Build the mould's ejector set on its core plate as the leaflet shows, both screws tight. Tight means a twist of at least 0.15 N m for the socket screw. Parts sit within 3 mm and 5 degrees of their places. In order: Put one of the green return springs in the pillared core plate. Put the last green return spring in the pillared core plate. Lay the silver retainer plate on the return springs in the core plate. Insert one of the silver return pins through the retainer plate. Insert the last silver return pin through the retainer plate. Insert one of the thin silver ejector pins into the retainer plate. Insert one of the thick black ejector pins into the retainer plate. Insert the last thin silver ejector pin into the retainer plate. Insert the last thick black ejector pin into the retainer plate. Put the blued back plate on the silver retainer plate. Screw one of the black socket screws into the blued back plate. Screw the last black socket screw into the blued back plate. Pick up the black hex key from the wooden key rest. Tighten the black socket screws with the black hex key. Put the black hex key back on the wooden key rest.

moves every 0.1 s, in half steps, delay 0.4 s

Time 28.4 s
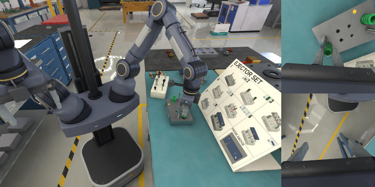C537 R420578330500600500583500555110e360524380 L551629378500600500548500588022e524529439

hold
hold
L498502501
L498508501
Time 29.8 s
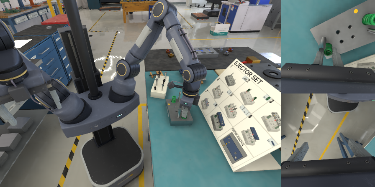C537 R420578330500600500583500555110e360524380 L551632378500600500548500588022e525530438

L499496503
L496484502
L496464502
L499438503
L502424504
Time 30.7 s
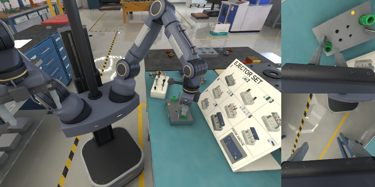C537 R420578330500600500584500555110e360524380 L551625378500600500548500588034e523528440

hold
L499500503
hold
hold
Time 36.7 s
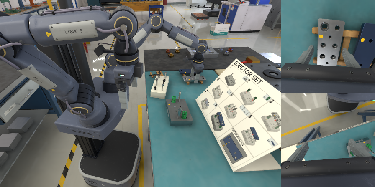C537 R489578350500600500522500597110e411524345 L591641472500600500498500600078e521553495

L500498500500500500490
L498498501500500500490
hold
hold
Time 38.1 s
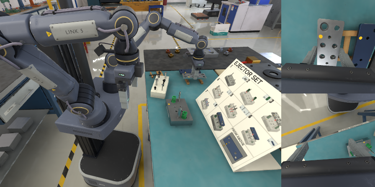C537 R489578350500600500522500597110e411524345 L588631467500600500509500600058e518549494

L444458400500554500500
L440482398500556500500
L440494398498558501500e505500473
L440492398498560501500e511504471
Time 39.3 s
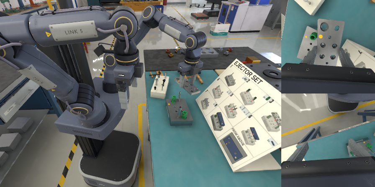C537 R489578350500600500522500597110e411524345 L556611409500600500594500533058e514540475

L494514492
L497502499
hold
hold
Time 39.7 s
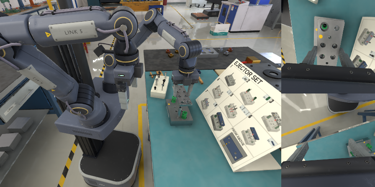C537 R489578350500600500522500597110e411524345 L548615393500600500600500503058e516543465

hold
hold
L499494503
hold
L497494503
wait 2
L499494503
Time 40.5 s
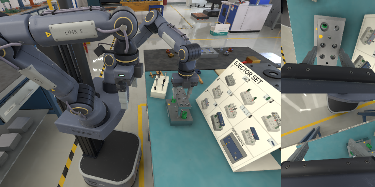C537 R489578350500600500522500597110e411524345 L548617393500600500600500503058e517544464

L497496503500502500500
L495498504
L495500502
L496504502
L496510502e508510503
L498518501
L498522501
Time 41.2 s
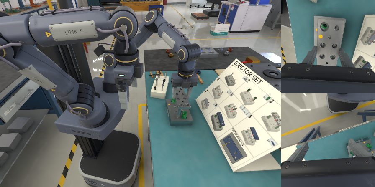C537 R489578350500600500522500597110e411524345 L547617393500600500600500502058e517544464

L496524502
L496524502
L497518503
L497510503
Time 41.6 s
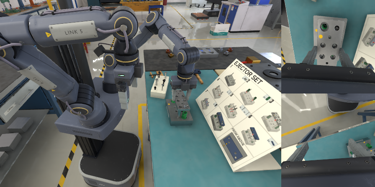C537 R489578350500600500523500597110e411524345 L547621393500600500600500502058e518545464

L497502503
hold
hold
hold
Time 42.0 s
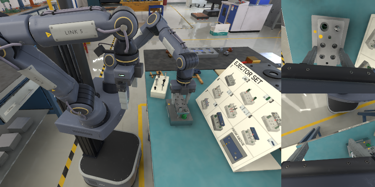C537 R489578350500600500522500597110e411524345 L547627393500600500600500502058e520547464

L497500503500500500515
L497500503500500500514
hold
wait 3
L498490501
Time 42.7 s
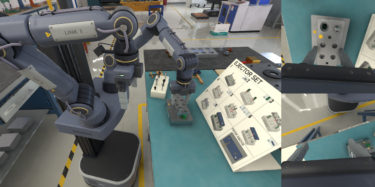C537 R489578350500600500523500597110e411524345 L547627393500600500600500502058e520547464

L498472501
L496454506500496500500
L490440518500488500500
L481448540500468500460
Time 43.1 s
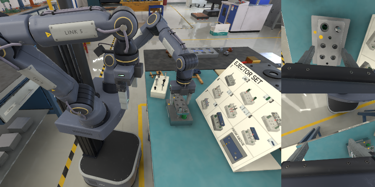C537 R489578350500600500522500597110e411524345 L547627394500600500600500502072e520547464

L470472569500446500460
L461492593500426500460
L454500602500416500500
L452500601500416500466
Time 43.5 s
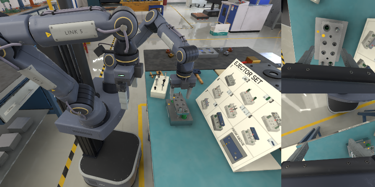C537 R489578350500600500522500597110e411524345 L546618395500600500600500508072e517544466

L451500599501416502500
L452498601501414502500
L454496602501414502500
L455496600500418500500
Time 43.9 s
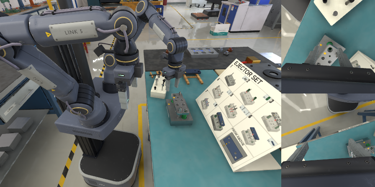C537 R489578350500600500522500597110e411524345 L538616414501600500582500557043e506533478

L457502590500424500500
L464508569501442502500
L477512541501464502500
L489510518500484500500
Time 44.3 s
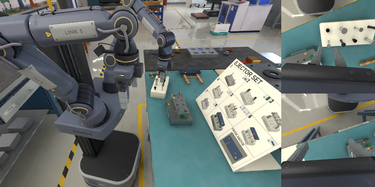C537 R489578350500600500523500597110e411524345 L528616435500600500534500594031e488525490

hold
hold
hold
hold
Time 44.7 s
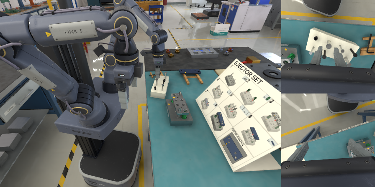C537 R489578350500600500523500597110e411524345 L522618447500600500499500600031e475522496

hold
L499500498
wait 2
L498498501
hold
L498500501
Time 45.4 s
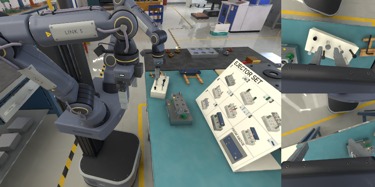C537 R489578350500600500522500597110e411524345 L522618447500600500498500600031e475522497

L498510501
L497520503
L496528502
L497528499
L497518499
hold
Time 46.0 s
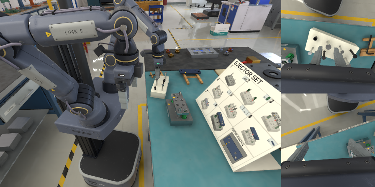C537 R489578350500600500522500597110e411524345 L522619447500600500498500600031e475522496

hold
L500498500500500500469
hold
L498500501
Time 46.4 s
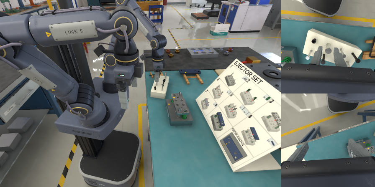C537 R489578350500600500522500597110e411524345 L522624447500600500498500600031e478523496

hold
hold
hold
hold
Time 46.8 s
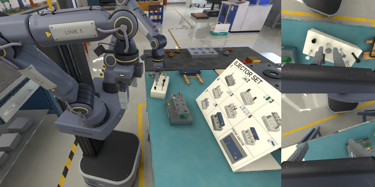C537 R489578350500600500522500597110e411524345 L522624447500600500498500600019e478523496

hold
L498478501
L499454503
L500422500
L504402494
L515396471
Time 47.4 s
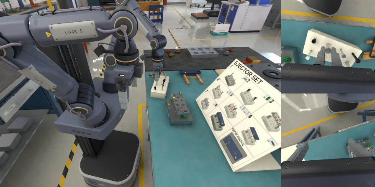C537 R489578350500600500522500597110e411524345 L522624447500600500498500600017e478523496

L529406447
L541440422
L551470404e596516454
L557494393
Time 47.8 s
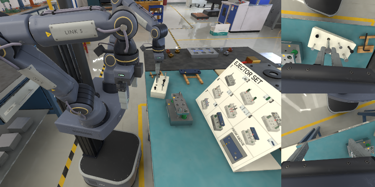C537 R489578350500600500522500597110e411524345 L523607446500600500498500600017e471521497

L559502394
L554510401
L546518418
L530526445
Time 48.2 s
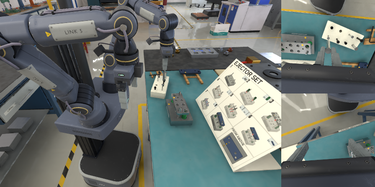C537 R489578350500600500522500597110e411524345 L532597429500600500498500600017e482523492

L514530474
L504520494
L500506500
hold
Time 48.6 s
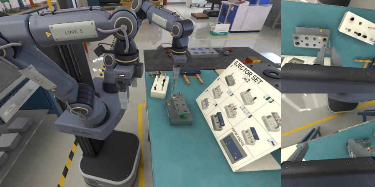C537 R489578350500600500522500597110e411524345 L542599410500600500498500600017e500529477

L498498501
hold
hold
hold
L499498503
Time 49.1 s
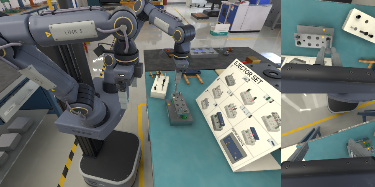C537 R489578350500600500522500597110e411524345 L544603408500600500498500600017e503531474

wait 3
L496500502
L495502502
L494504501
L494504501
hold
L496500502
hold
